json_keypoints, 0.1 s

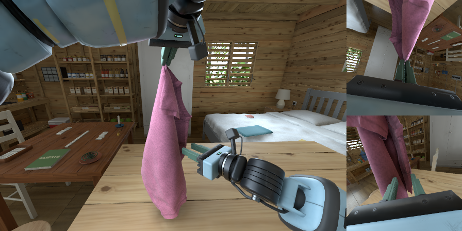R 602 -57 1082, 75 65 -11, 66 -75 0, 35. L 611 20 1359, 81 25 -53, -29 96 0, 2. Base. Head 0 18. Camera 218 0 1325, 95 0 -31, 0 -100 0
{"right": {"points": [511.8, -135.1, 1094.6, 583.7, -36.0, 1081.6, 619.8, -77.5, 1081.6]}, "left": {"points": [514.1, -9.5, 1423.1, 608.0, 31.1, 1359.3, 614.6, 9.6, 1359.4]}, "base": [0.0, 0.0, 0.000], "head": [0.001, 0.314]}

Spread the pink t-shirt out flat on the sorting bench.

{"right": {"points": [511.7, -135.1, 1094.7, 583.7, -36.0, 1081.7, 619.8, -77.5, 1081.7]}, "left": {"points": [513.9, -9.6, 1423.2, 607.5, 32.2, 1359.5, 614.9, 8.4, 1359.6]}, "base": [0.0, -0.1, 0.000]}
